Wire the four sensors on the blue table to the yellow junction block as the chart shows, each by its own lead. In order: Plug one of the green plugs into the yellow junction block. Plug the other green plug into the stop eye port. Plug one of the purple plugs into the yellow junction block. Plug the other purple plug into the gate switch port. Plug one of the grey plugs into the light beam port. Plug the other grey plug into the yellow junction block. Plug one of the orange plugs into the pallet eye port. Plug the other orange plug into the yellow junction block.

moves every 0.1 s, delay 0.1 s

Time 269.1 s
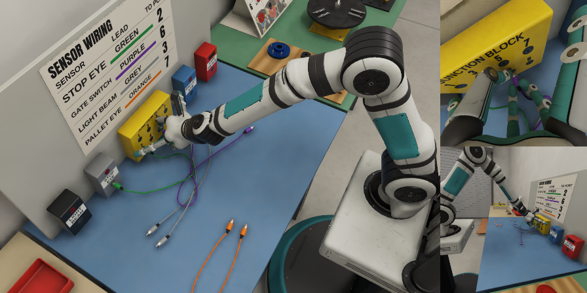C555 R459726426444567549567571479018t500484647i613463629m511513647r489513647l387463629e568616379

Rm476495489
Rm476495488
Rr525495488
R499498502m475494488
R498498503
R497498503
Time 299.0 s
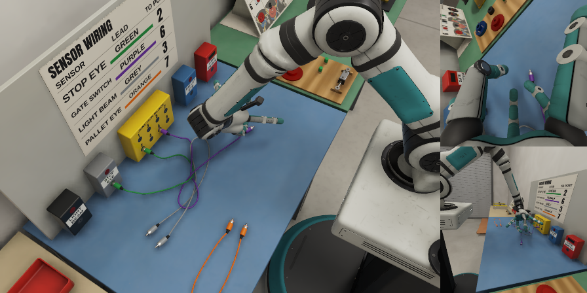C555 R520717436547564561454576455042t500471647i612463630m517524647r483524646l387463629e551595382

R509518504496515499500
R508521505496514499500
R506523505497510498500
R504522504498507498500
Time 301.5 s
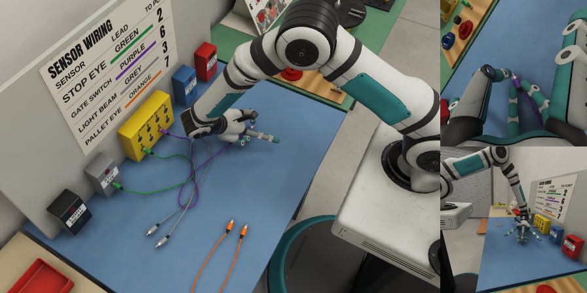C555 R523735437560565546448576460024t500482647i611464631m513516647r486516646l387463629e541611391

Rt500504497i500500499m496497497r504498498l502501502
Rt500508495i497501503m494494495r506495496l505502505
Rt500510494i494502505m493492494r508493495l507503506
Rt500507496i494502505l506502506
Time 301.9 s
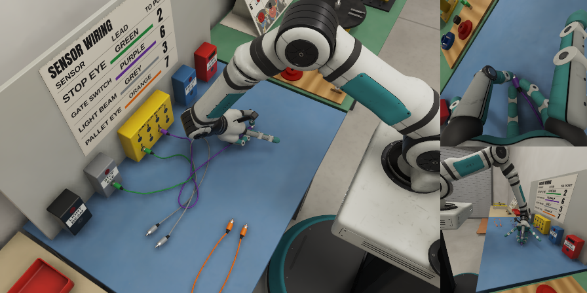C555 R524736437560565546448576460013t500491641i606466635m512510644r487512644l392465634e541611391

Rt500504498i494502504m493495496l506502505
Rt500501500i494502504l506502505
Rl506502504
Rt500501500i494502504r507497497l504501503
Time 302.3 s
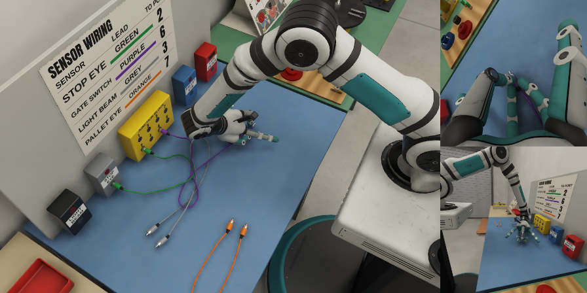C555 R524736437561565546448576460010t500493640i600468639m512508643r487511644l398467639e541611391

Ri493502504
Rm493498498l503501502
Rl501500501
Ri496501502r508497498
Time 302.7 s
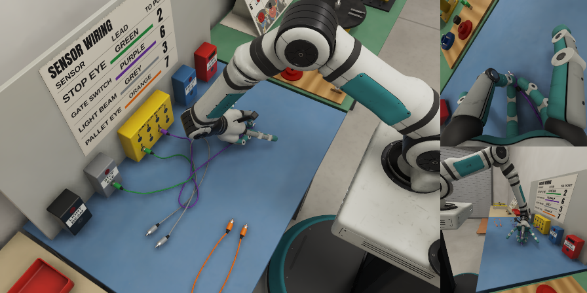C555 R524736437561565546448576460009t500494640i594469643m511507643r487510643l402468641e541611391

Ri496501502l500500499
Rt500501500r508497497
Rm492498497l501501501
Rt500501500i498501501l505502503
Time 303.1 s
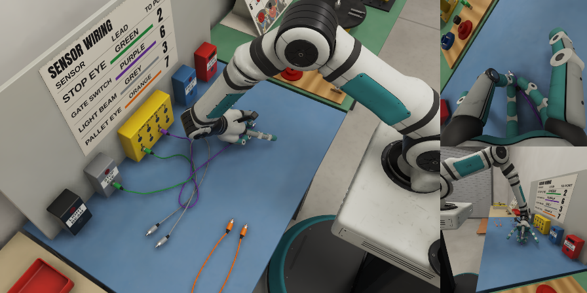C555 R524736437561565546448576460007t500494640i590470645m511507643r487509644l401468641e541611391

Rt500501500m492498497r508497497
Rl501500501
Rl501500500
Rt500498502m493500499r508498498
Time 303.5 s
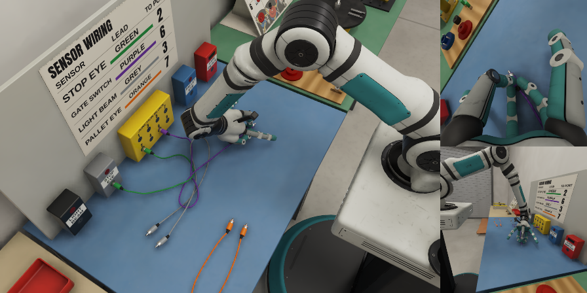C555 R524736437561565546448576460007t500495640i589471645m511506643r487509645l404469642e541611391

Rr507499498l497499498
Rm494501499
Rt500490505i519494488m500506503r503503502l482494487
Rm500507504
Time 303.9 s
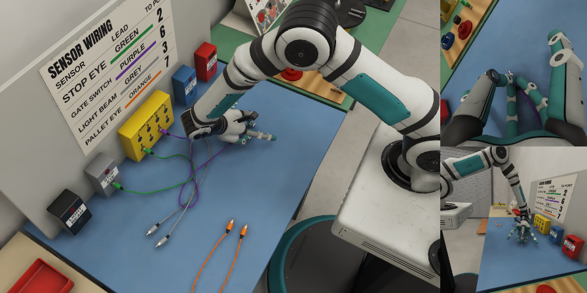C555 R524736437561565546448576460010t500492643i592470644m512507645r487510646l401468641e541611391

Rm499508503r504503501
Ri511496491m497506501r506502500
Rm495505500r506501499l496499496
Rm494504500r506501499l496499496
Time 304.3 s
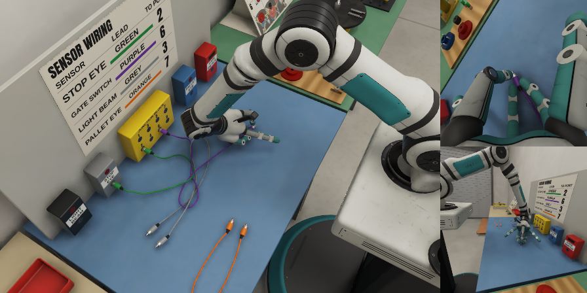C555 R524735437561565546448576460020t500484647i612463630m514514648r488514648l391465633e541611391

Rm493503499r506500498
R501499501m492502499r507500498l498499498
R501497501500499501500
R501494501m491501498r507500498
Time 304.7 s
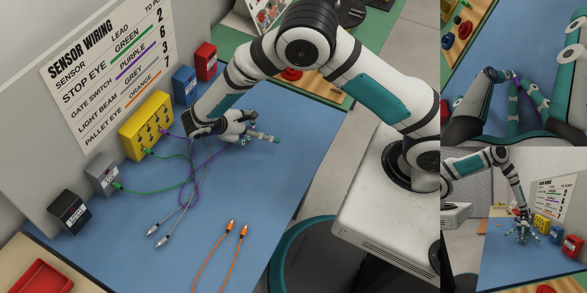C555 R524735437560566546448575460021t500484647i612463630m513516649r488514648l392465633e541610391

R501490500500500502500m490500497r508500498l496499496
R501487500501498502500m490498496
R502486502502493501500m490497496r508499497
R503488503503489499500m489496495r509499497l498499498
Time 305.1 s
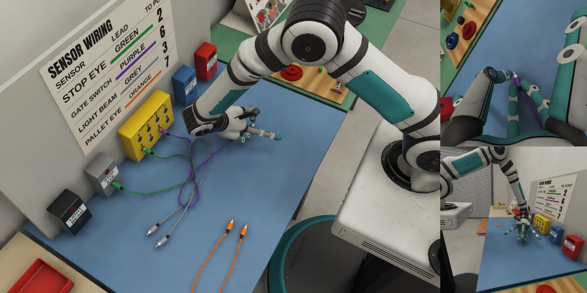C555 R524730438555566551450575458021t500484647i612463630m512517649r488514647l391465633e544606389

R504491503503487498500m489495495
R503494503503487498500m489494495r510499497
R503496504503486497500m488494494l496499496
R504496505502486497500m488493494
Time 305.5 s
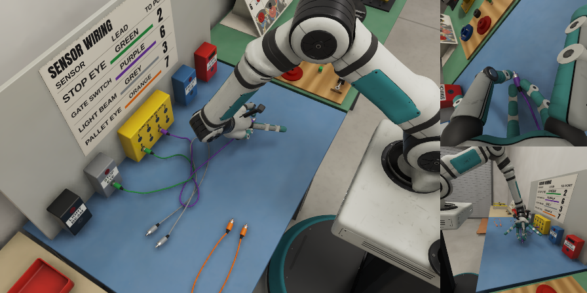C555 R524728440546561564462579452020t500484647i612463630m512516648r489513647l392465633e546602386

R504497506502486497500m487493493r511500496
R504497506502487496500m487492493r511500496l498499498
R504498506501486496500
R504497506501486497500m486492493r512500497l495498496
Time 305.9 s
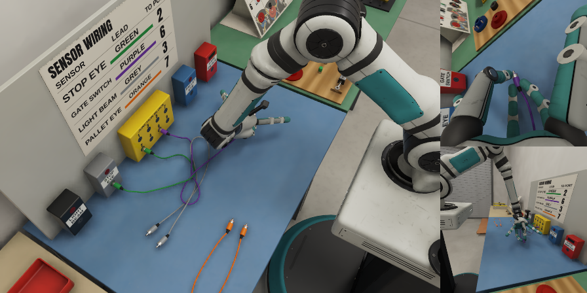C555 R525727442537558573475581448019t500484647i612463630m512515648r489512646l392465634e547600385

R504497507501486497500
R504498508501486497500m485492492r512501497l496499496
R504499508501487496500r513501496
R503498509500487497500m485493492l499500499
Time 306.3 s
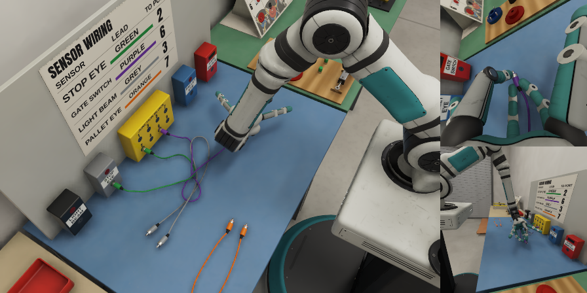C555 R526726445525555580490583445018t500484647i612463630m511512647r488513647l388463630e549598385

R503498510500486497500r514500495
R503498510499486497500m485495493r515499495
R502498511499486498500m485497494
R500497513499486498500m501504502r503498499
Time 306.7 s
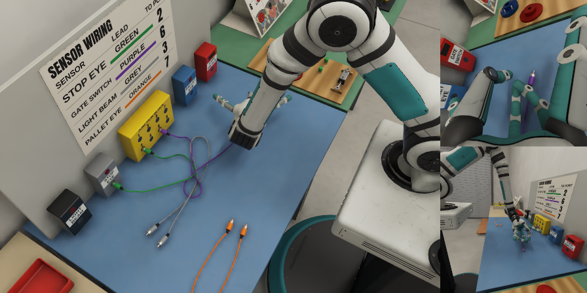C555 R525725451508556583507583444010t500484647i612463630m499504639r498518646l388463629e553595387

R500498515499486498500m508508506r497497500
R499498516498486499500m510509507r495497501
R498497517498486499500m508508506
R498497518498486499500r498497500
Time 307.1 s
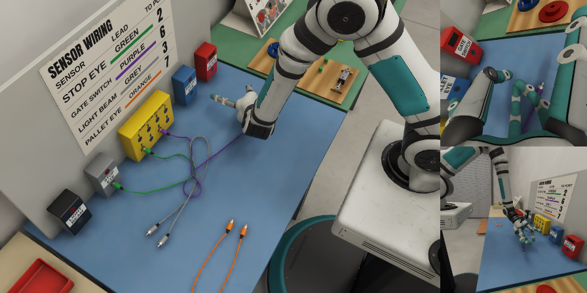C555 R524725457493558581520581445016t500484647i612463630m508512646r493516647l388463629e558593392

R497497519499486499500r497497499
R496497519499486499500
R495498519499485498500
R495498519499485498500r499500500
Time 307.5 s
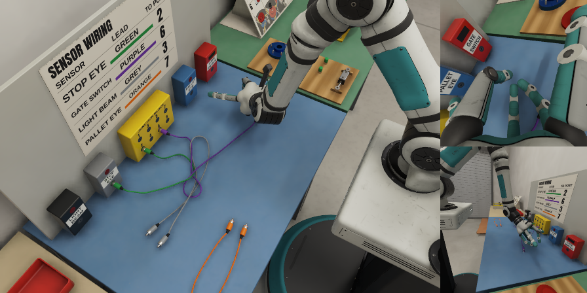C555 R521724465477560577534579449016t500484647i612463630m509513647r491513646l388463629e563591398

R495498519499486498500
R494498518499486498500
R493498517499486498500
R492499516500486498500
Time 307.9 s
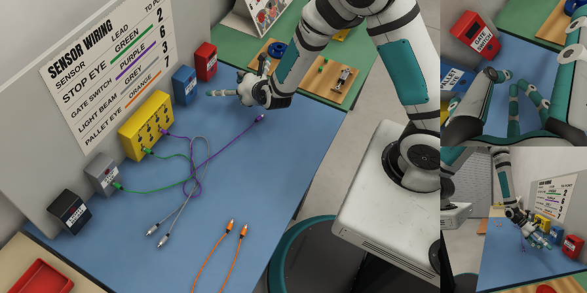C555 R518724472466561571545577455016t500484647i612463630m509513647r490513646l388463629e568591404

R493499515501486497500
R493500514501486496500
R492500515501487496500
R492502515501487496500
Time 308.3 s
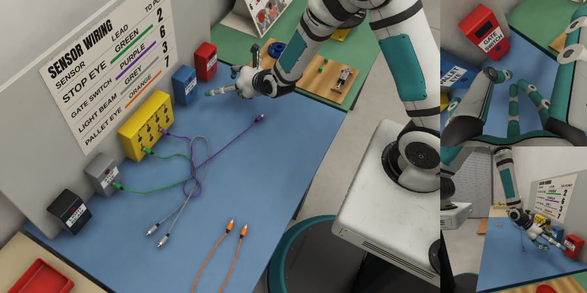C555 R513724479455563563559574468016t500484647i612463630m509513647r490513646l388463629e570592409

R491503516502487496500
R489503517502488496500
R487503517503490497500
R487502515503492498500
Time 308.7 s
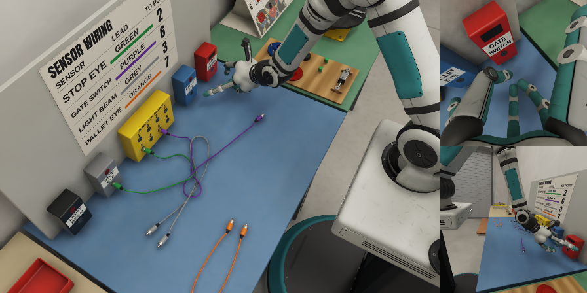C555 R507726486448563558567572482016t500484647i612463630m509513647r490513646l388463629e571595415

R488501512502494499500
R490500509501496500500
R493500505
R496500502501499500500
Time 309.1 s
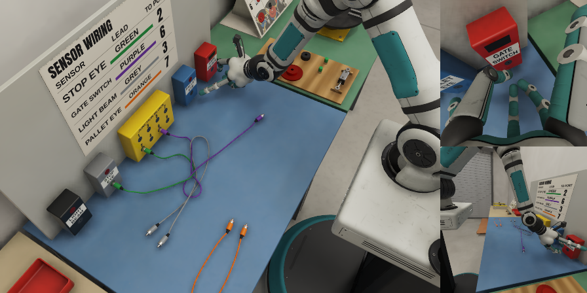C555 R503727489446563556569571486016t500484647i612463630m509513647r490513646l388463629e570598417

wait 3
R501499500
hold
R503498498500501501500
R507497495499503501500t500499500m501501500
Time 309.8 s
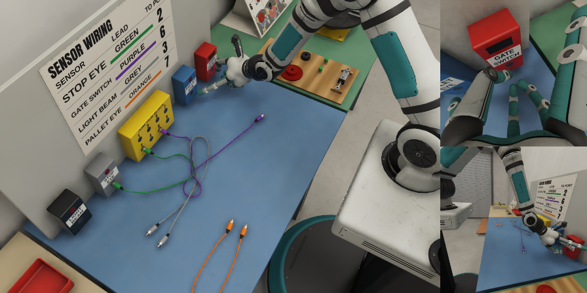C555 R503727489446562556568572486016t500484647i612463630m509513647r490513646l388463629e569598417

R513495491498507502500t500497500m502502500r498502501
R518494488497510503500t500499500m501501500r500501501
R519494485497513504500t500497500m503503500r498503500
R518495485497515505500t500499500m501501500r500501500
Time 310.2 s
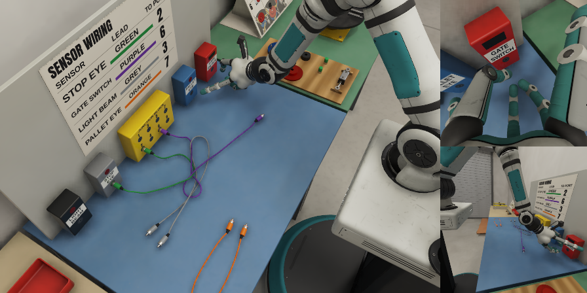C555 R510725485451562561563574475020t500482647i612463630m510514647r490514647l388463629e571594413

R515496484497515505500t500496500m502503500r497503500
R513497483498515505500t500499500m500501500r499501500
R512498483499516504500t500497500m502503500r497503500
R511498483499517504500t500494500m504505500r496505500
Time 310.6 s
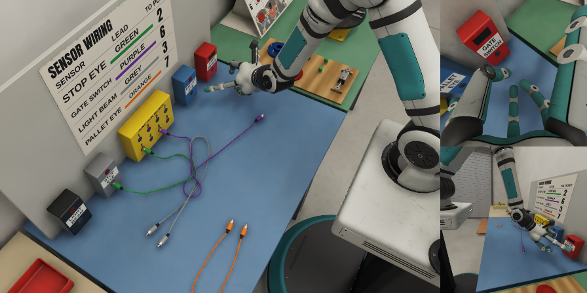C555 R515724479460562568551577461025t500479647i612463630m512516646r488516647l388463629e569591408

R509498482500516504500t500492500m505507500r495507500
R507498482500516504500
R506498483500516504500
R505498484501517503500
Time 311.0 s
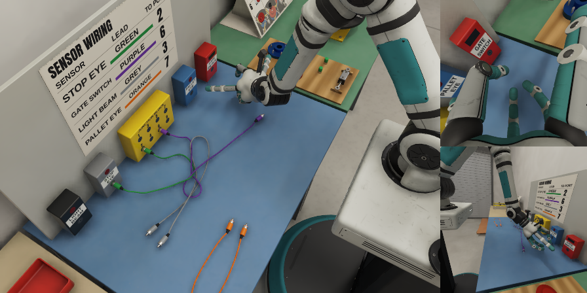C555 R519723472473560575535579450040t500472647i612463630m516523646r483522646l388463629e565591401

R505499484501517503500
R506499484501516503500
R507499486501516503500
R507499487501517502500
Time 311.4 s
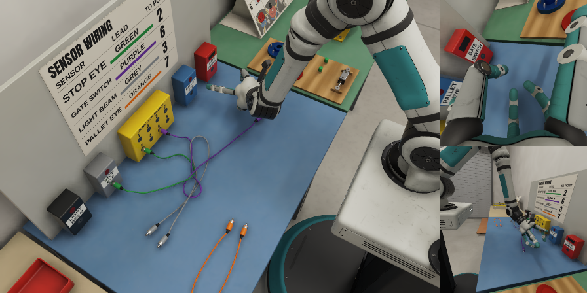C555 R522723465489558581519581444042t500471647i612463630m517523647r483523647l388463629e560592396

R507500486501517502500
R508500486501517502500
R508500486500516502500
R508501486500516502500
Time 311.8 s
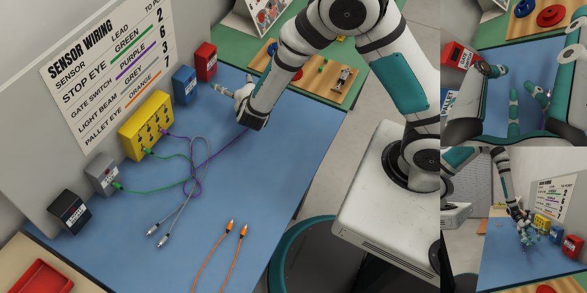C555 R525723458510557582500582443042t500471647i612463630m517523647r483523647l388463629e556593391

R509501487499517502500
R508501488499517502500
R507501489499516502500
R507502490499516502500
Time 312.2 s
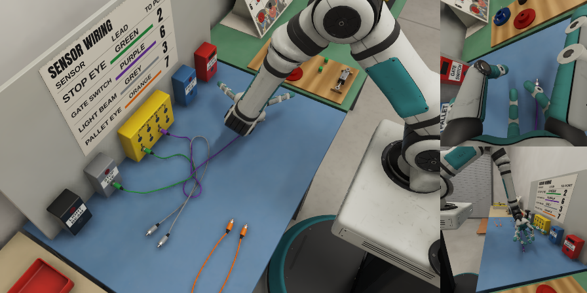C555 R529723453525558577485581444042t500471647i612463630m517523647r483523647l388463629e553595389

R507502492498517503500
R506502494498517503500
R505502496498516503500
R504503497498516503500
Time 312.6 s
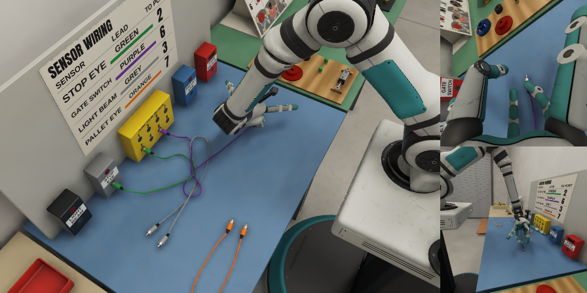C555 R531725449541561568469579448042t500471647i612463630m517523647r483523647l388463629e552597390

R504506499498516502500
R504510501498514502500
R504511502498511501500
R503509502498507500500
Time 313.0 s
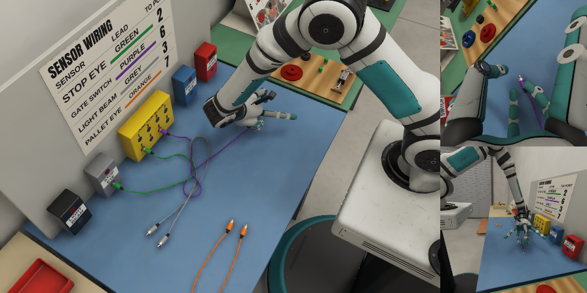C555 R533729449553564555455577454042t500471647i612463630m517523647r483523647l388463629e549602394

R502506501499504500500
hold
hold
R501502503500499500500
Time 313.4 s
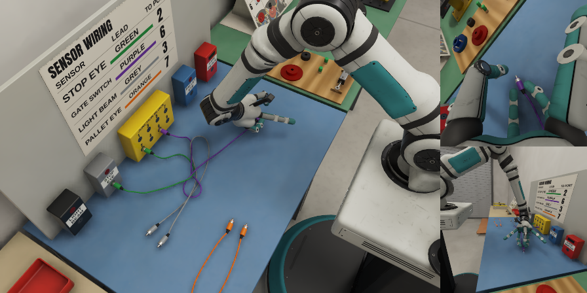C555 R533730449555565552453576455042t500471647i612463630m517523647r483523647l388463629e548603395

R501505504
R501507503500499500500
R501506501t500502500m499499500r501499500
R501505500t500503499m499498499r501498499
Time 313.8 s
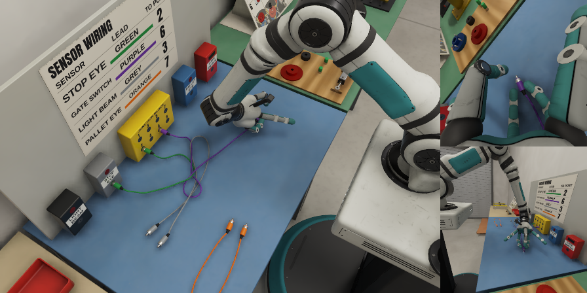C555 R533733450555565553454576455042t500471647i612463630m517523647r483523647l388463629e547605396

R501503500t500506498i498501502m497496498r503496498l503501503
R501502500t500502500i500500499m499498500r502498500l499500500
R501502500t500503501m498497501r502498501
Rt500502501r502498501
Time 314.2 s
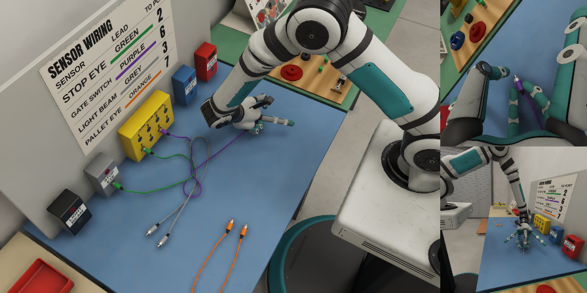C555 R533734450555565553454576455034t500475646i611464630m515520646r485520646l387464629e546606396

R502502501t500504501i502500499m498498501r502497501
Rt500505500m497497500r503497500
R502501501t500502500m498499500r502499500
Rt500504498i498501502m497497499r503497499l500500499
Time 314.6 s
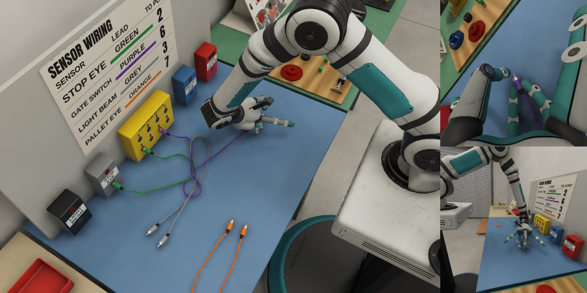C555 R533735450555565553454576455026t500480647i614463629m514516647r487516647l388464631e546607396

Rt500508496i496501504m494494497r505495497l502500502
Rt500512494i494502506m492491495r508491495l505501504
Ri494502505m492492494r508492494l506502505
Rt500506497i493502506m492494495r508493495l506502505
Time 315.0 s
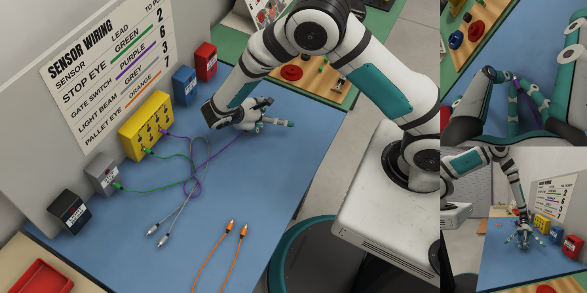C555 R533735450555565553454576455014t500489642i609465633m512511645r487512645l392465634e546607397

Rt500503499i494502505m492496496l506502505
Ri496501503l506502504
Rl503501502
Rl502501501
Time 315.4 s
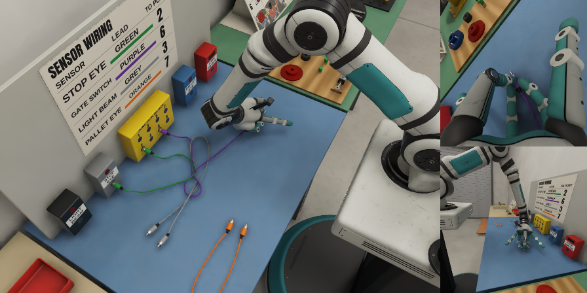C555 R533735450555565553454576455008t500494640i601467639m512508643r488508644l400468640e546607397

Ri498500501m492498497l503501502
Rr508497497l504501503
Rt500501500l505501503
Ri498501501l502501501
Ri497501502m492498497r509498497l499500499
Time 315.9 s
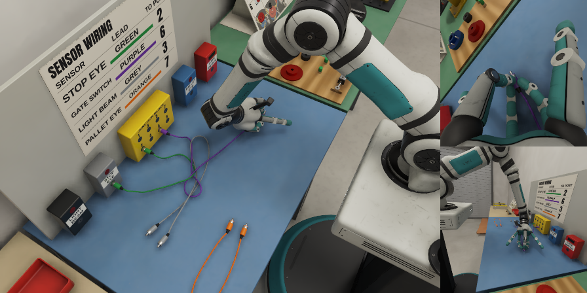C555 R533735450555565553454576455007t500494640i599468640m512508643r488508644l405469643e546607397

Ri497501502l500500499
Ri497501502l502501501
Ri498501501m492498498r508498497l503501502
Rt500499501l505502502
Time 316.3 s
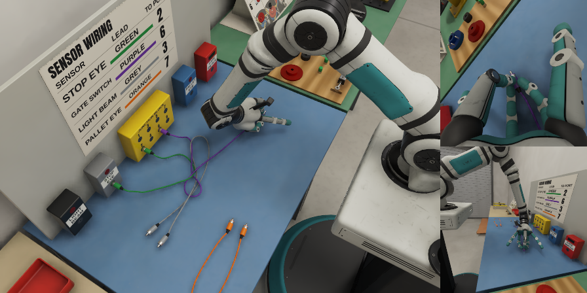C555 R533735450555565553454576455007t500494640i596469642m512508644r488508644l405469643e546607397

Rr508499498l503501501
Ri498501501m493499498
Rt500490506i518494486m499505503r501505503l478493485
Rt500490505m499506503r502505503
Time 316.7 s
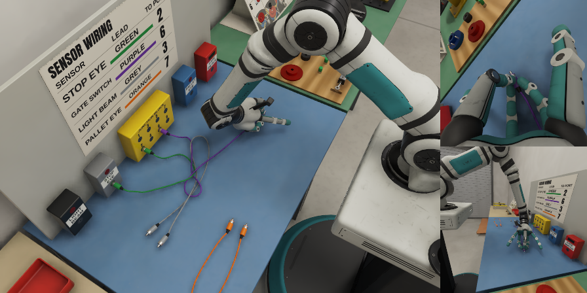C555 R533735450555565553454576455008t500493642i594469643m512508645r487508645l409470644e546607397

Rt500492504i516495488m498506503r502506503l485495489
Ri507498494m496505501r504504501l494498494
Rm495504500r506503500
R501500500m494503499r506502499
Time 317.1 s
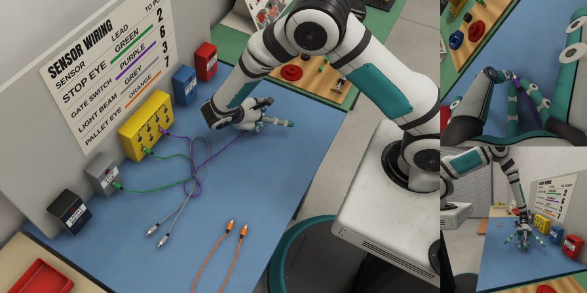C555 R533735450555565553454576455020t500484646i612464630m513514648r487514648l390464631e546607397

Rr507501498l498499499
Rm493502498
Rm493501498r508501498
Rm492501498r508501498
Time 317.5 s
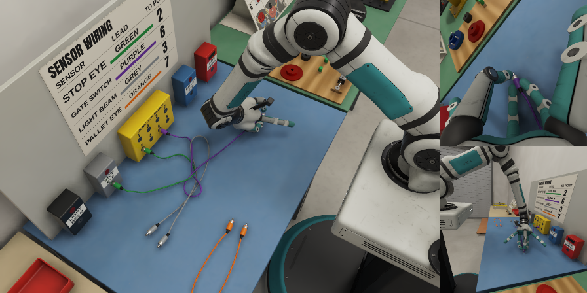C555 R533735450555565553454576455020t500484647i613464629m512514648r488514648l387463629e546607397

Rr509500497
Rm491501498
Rm491500498r509500497
Rm490500497r510500497
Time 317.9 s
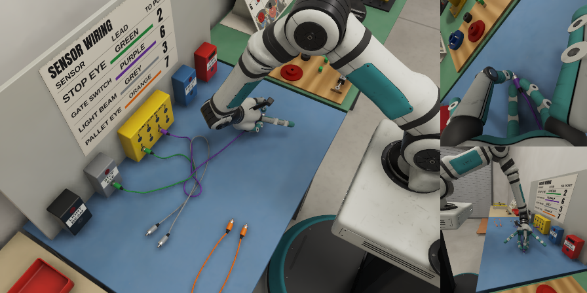C555 R533735450555565553454576455020t500484647i613464629m512514648r488514647l387463629e546607397

hold
R502498501m489500497r511500497
R502497501
R503495502m488499496r511499496
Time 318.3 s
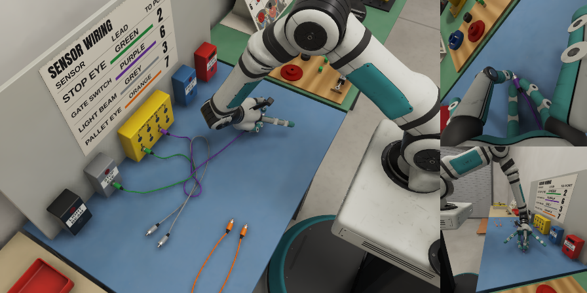C555 R533735450555565553454576455020t500484647i613464629m512515648r488515648l387463629e546606397

R503494503r512498496
R505494505500499500500
R507495507500498500500m487498495r513498495
R509496510500497500500r513497495
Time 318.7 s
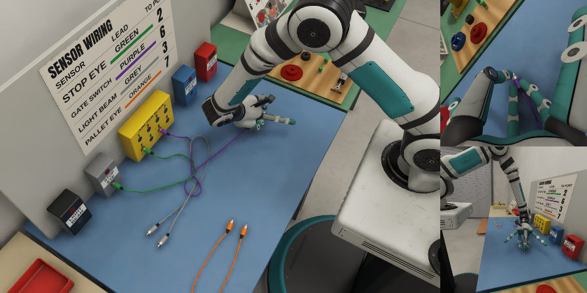C555 R535733451554565554454576454020t500484647i613464629m512515648r488515648l387463629e548604397

R509497513m486497495
R508498516500498501500r514497494
R508498516500497500500r514496494
R508498515500497500500m485497494r515496494
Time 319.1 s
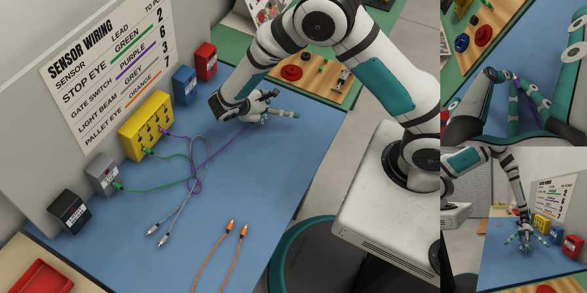C555 R538732458552565556456576452019t500484647i613464629m512514648r488514647l387463629e551603400

R506498514500497500500r515496494
R505498515500497500500m485496494
R505499515500497500500m484496493r516496493
R504499515
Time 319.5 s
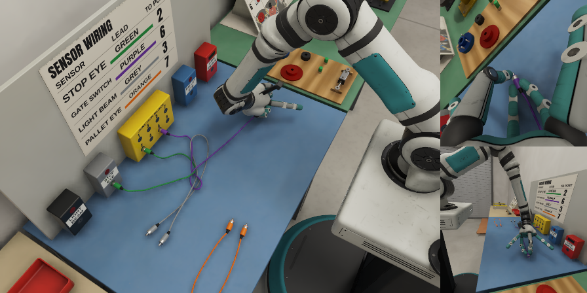C555 R540732464550565557458576451019t500484647i613464629m512514647r488514647l387463629e552603403

R504499515500498500500
R503499515500497500500m483496493r517495493
R503499514500497501500
R502498514500497501500r518495492
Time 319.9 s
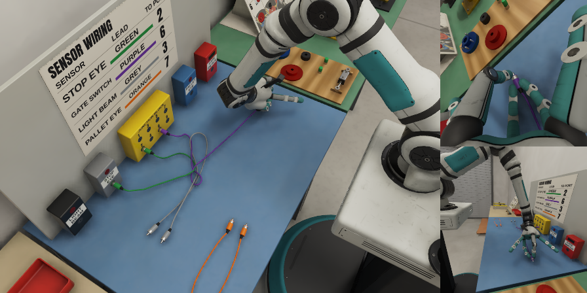C555 R541732470548565559460576449019t500484647i613464629m511514647r489514647l387463629e554603406

R501498515500496500500m482495492
R501498515500496500500
R500499514501496500500
R499498514501496500500m481495492r519495491
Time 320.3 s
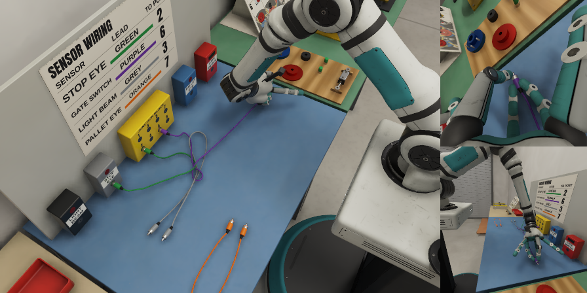C555 R541731476545565561462576447018t500484647i613464629m511513647r489513647l387463629e555603408

R499498514500496500500
R500498514500496500500
R500499513500496500500m481495491
R499500510500497501500m480495491r520495491
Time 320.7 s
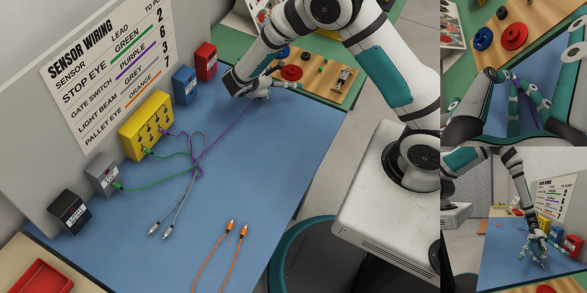C555 R539731483541565564466576445018t500484647i613464629m511513647r489513647l387463629e557603410

R499500508500497501500
R500499505r521495490
Rm480495490
R500499501
